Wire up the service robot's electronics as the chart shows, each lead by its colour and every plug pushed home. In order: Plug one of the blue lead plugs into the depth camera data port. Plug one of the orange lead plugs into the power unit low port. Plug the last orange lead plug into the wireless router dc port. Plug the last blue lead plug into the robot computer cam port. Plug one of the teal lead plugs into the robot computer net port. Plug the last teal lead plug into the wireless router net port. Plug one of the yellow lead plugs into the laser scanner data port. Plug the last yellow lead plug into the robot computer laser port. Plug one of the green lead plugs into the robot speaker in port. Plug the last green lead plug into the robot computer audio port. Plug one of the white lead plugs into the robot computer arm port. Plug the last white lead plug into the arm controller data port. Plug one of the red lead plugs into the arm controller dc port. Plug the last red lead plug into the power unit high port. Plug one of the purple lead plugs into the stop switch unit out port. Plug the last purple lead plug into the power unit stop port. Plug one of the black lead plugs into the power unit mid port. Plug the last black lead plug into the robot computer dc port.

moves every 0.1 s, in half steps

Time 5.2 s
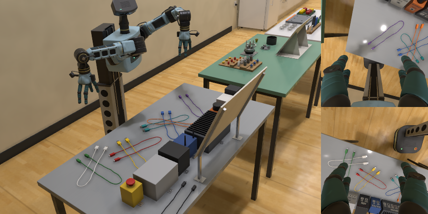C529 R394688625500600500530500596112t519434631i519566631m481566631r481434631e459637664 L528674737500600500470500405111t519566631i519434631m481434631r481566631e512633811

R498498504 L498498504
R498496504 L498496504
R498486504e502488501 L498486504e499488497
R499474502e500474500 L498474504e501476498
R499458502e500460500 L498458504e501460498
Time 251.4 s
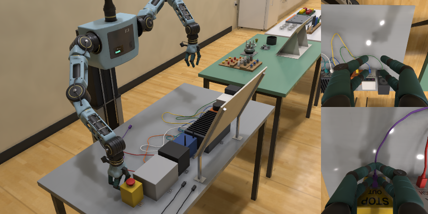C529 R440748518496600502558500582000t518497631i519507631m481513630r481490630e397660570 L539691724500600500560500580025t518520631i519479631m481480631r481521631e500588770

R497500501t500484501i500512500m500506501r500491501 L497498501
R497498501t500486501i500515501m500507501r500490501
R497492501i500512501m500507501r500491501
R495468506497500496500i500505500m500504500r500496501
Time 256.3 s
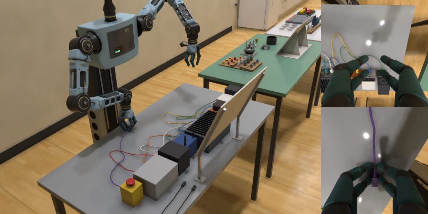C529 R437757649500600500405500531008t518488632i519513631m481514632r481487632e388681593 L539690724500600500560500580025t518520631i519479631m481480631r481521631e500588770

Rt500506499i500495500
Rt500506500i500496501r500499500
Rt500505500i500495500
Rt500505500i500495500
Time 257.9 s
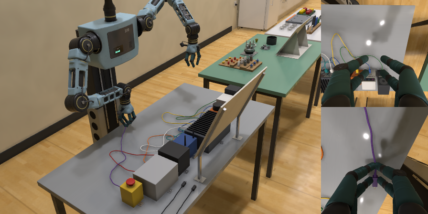C529 R437745645500600500407500536000t518497631i519506631m481512630r481490630e387679589 L539690724500600500560500580025t518520631i519479631m481480631r481521631e500588770

R509416380499558502500
R511428357499568502500
R512436346497574501500
R512444341497578501500
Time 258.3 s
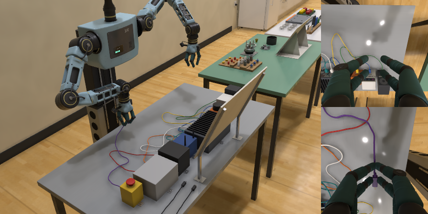C529 R439733624499600500425499566000t518497631i519506631m481512630r481490630e379668578 L539690724500600500560500580025t518520631i519479631m481480631r481521631e500588770

R511452339497580501500
R508466335497582501500
R505480334497584501500
R499498331499586502500
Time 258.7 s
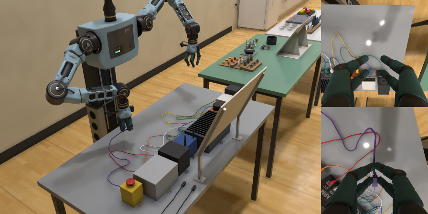C529 R441727597498600500463500593000t518497631i519506631m481512630r481490630e372655572 L539690724500600500560500580025t518520631i519479631m481480631r481521631e500588770

R496514334499588502500
R490532336497588501500
R489546339497588501500
R486556345497586501500
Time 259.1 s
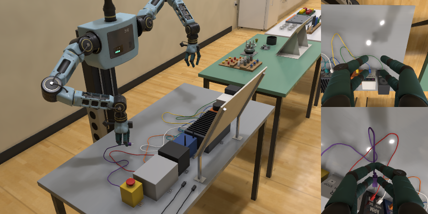C529 R440731570497600501513499599000t518497631i519506631m481512630r481490630e370651570 L539690724500600500560500580025t518520631i519479631m481480631r481521631e500588770

R488562350497582501500
R498566366498570499500
R509566384498556499500
R525562412498536499500
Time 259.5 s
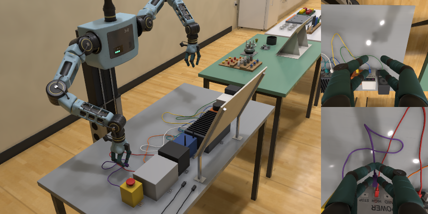C529 R440742546497600503553499585000t518497631i519506631m481512630r481490630e376656571 L539690723500600500560500580025t518520631i519479631m481480631r481521631e500588770

R534554439497520501500
R527536466
R516518485
hold
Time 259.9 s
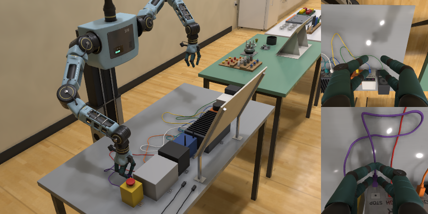C529 R444749538497600503560499580000t518497631i519506631m481512630r481490630e386662572 L539690723500600500560500580025t518520631i519479631m481480631r481521631e500588770

hold
hold
hold
hold
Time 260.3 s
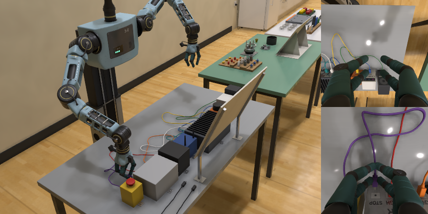C529 R444749538497600502560500580000t518497631i519506631m481512630r481490630e386662572 L539690724500600500560500580025t518520631i519479631m481480631r481521631e500588770

hold
hold
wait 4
R505498498497502496500
R511498492496502494500
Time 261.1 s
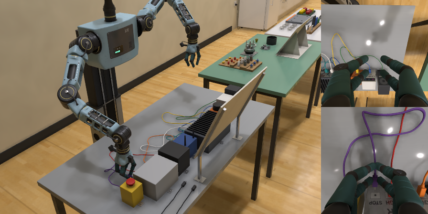C529 R445749538497600502560500580000t518497631i519506631m481512630r481490630e386662572 L539690723500600500560500580025t518520631i519479631m481480631r481521631e500588770

R514498489496502494500
R517498488
R516498490
R514500489
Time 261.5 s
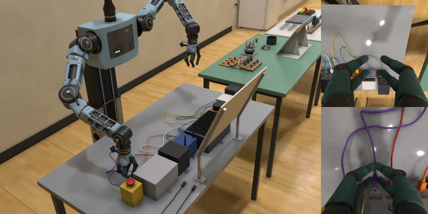C529 R448749536500600501561500579000t518497631i519506631m481512630r481490630e388663572 L539690724500600500560500580025t518520631i519479631m481480631r481521631e500588770

R511500490
R511498492
hold
hold
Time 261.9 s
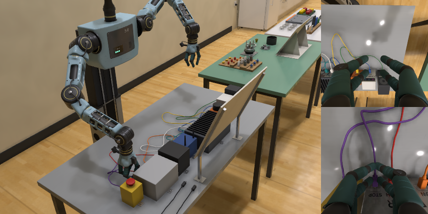C529 R449749535499600501561500580000t518497631i519506631m481512630r481490630e390663572 L539690724500600500560500580025t518520631i519479631m481480631r481521631e500588770

hold
R505500494
R509500491
R512498488
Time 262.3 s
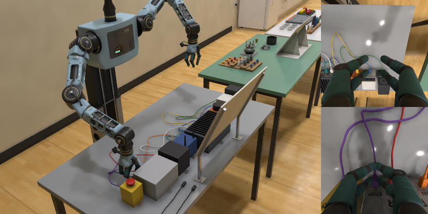C529 R450749534499600501561500580000t518497631i519506631m481512630r481490630e391663572 L539690724500600500560500580025t518520631i519479631m481480631r481521631e500588770

R517498488
R518498486
R514500489
R502500496
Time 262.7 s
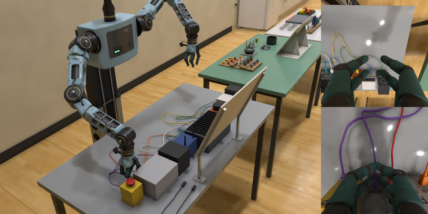C529 R451748533499600501561500580000t518497631i519506631m481512630r481490630e394664573 L538690724500600500560500580025t518520631i519479631m481480631r481521631e500588770

R492500503
R491500505
hold
hold
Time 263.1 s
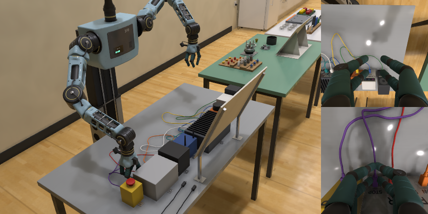C529 R451749533500600500560500580000t518497631i519506631m481512630r481490630e392663572 L539690723500600500560500580025t518520631i519479631m481480631r481521631e500588770

hold
hold
Rt500526481i500461467m500462472r500537471
R496498503t500511492i500478485m500477487r500522487
R497498501t500491499i500503497m500498498r500500498
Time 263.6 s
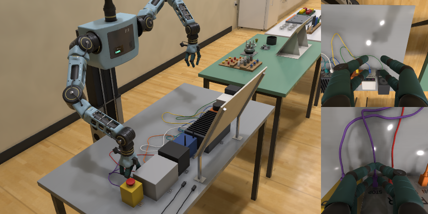C529 R451749533500600500561500580000t518496630i519506631m481513630r481490630e392663572 L539690723500600500560500580025t518520631i519479631m481480631r481521631e500588770

Rt500484501i500513500m500507501r500491501
R497498501t500483501i500515501m500507501r500490501
R497492501t500490501m500507501r500491501
R493468505t500497500i500505500m500503500r500496500
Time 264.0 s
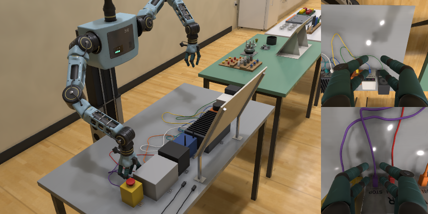C529 R450748534500600500561500579023t518480631i519519631m481519631r481480631e392663572 L539690724500600500560500580025t518520631i519479631m481480631r481521631e500588770

R483438512i500501500r500499500
R461408526500506500500m500499500r500501500
R436390540500512500500
R418380551500518500500
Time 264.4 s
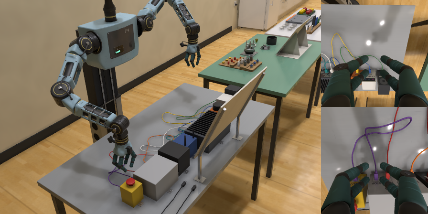C529 R444733538500600499564501577023t518480631i519520631m481519631r481481631e380657570 L539690723500600500560500580025t518520631i519479631m481480631r481521631e500588770

R407376560502520501500
R403376562502520501500
R404378565504522502500
R404378565504522502500
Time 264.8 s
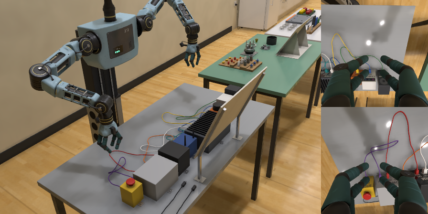C529 R429713547501600498573501568023t518481631i519519631m481519631r481481631e361634569 L539690723500600500560500580025t518520631i519479631m481480631r481521631e500588770

R404378567504522502500e448286539
R404378567504522502500m500501500
R405382563504522500500
R416398555506520501500
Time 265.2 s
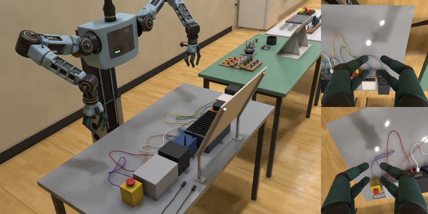C529 R413693557500600498580501559023t518481631i519519631m481520631r481481631e353600577 L539690724500600500560500580025t518520631i519479631m481480631r481521631e500588770

R433420543504518500500
R458452528
R478476514
hold
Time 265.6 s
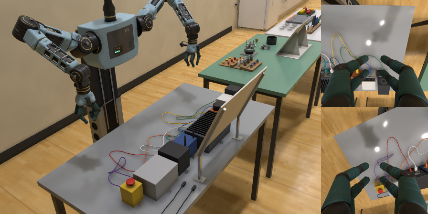C529 R407685562500600499584500554023t518481631i519519631m481520631r481481631e349587589 L539690724500600500560500580025t518520631i519479631m481480631r481521631e500588770

hold
hold
hold
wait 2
R498498504
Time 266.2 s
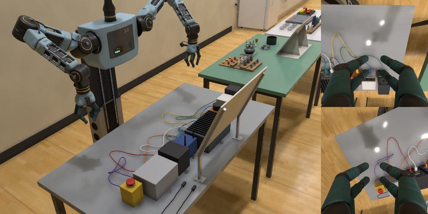C529 R407685562500600500584500554023t518481631i519519631m481520631r481481631e349587590 L539690724500600500560500580025t518520631i519479631m481480631r481521631e500588770

hold
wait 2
B500499503
B499496511
B497491523
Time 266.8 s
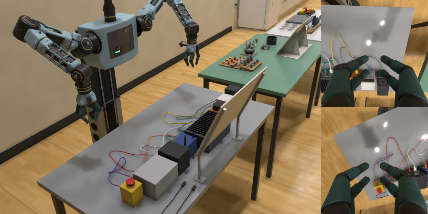C529 R409685561500600500583500556023t518481631i519519631m481520631r481481631e350587588 L537691726500600500558500582025t518520631i519479631m481480631r481521631e499588771

B496486535
B496481546
B495477556
B494474564
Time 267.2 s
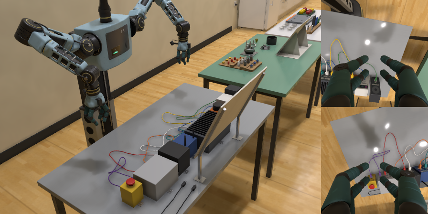C529 R421685555500600500573500568023t518481631i519519631m481520631r481481631e358587575 L523690738500600500545500589025t518520631i519479631m481480631r481521631e480588776

B494472569
B494471573
R500500500 B494470576
B494469576
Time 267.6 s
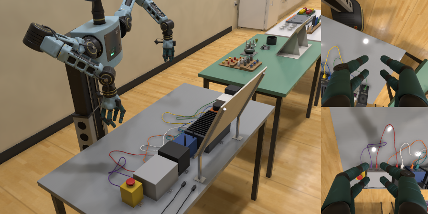C529 R440685551500600500556500583023t518481631i519519631m481520631r481481631e374587556 L498690751500600500524500597025t518520631i519479631m481480631r481521631e449588779

B494470573
B495472568
B495475562
B495478555
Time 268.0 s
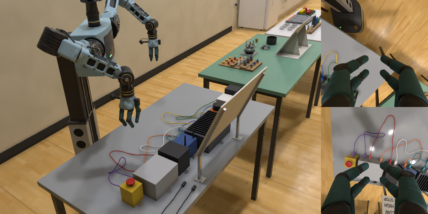C529 R456685549500600500540500592023t518481631i519519631m481520631r481481631e393587541 L477690757500600500506500600025t518520631i519479631m481480631r481521631e420588775

B496482546
B497487534
B498492522
B499496510
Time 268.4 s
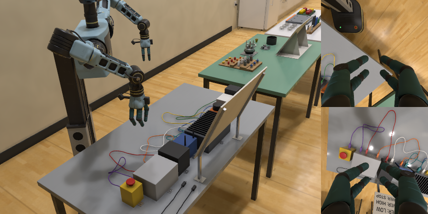C529 R467685550500600500530500596023t518481631i519519631m481520631r481481631e404587535 L464690759500600500494500600025t518520631i519479631m481480631r481521631e405588771

hold
hold
hold
hold
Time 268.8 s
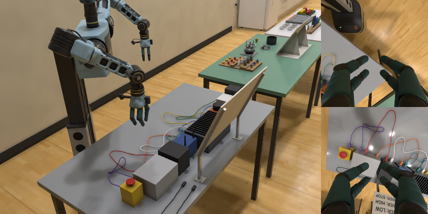C529 R467685551500600500530500596023t518481631i519519631m481520631r481481631e405587535 L464690760500600500494500600025t518520631i519479631m481480631r481521631e404588771

hold
R498502499 L498500499
R498510499e500510500 L498508499e500510500
R497522501e500524500 L497522501e500524500
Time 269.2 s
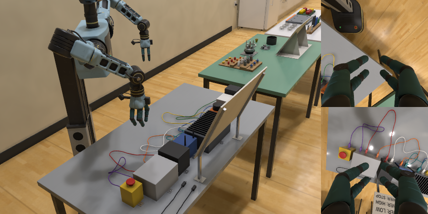C529 R467686551500600500530500596023t518481631i519519631m481520631r481481631e405588535 L464691759500600500494500600025t518520631i519479631m481480631r481521631e405589771

R497538501e500538500 L497538501e500538500
R497552501e503548499 L498552499e504550502
R498562499e506556496 L498562499e505558503
R498560499e504556497 L498562499e504558502
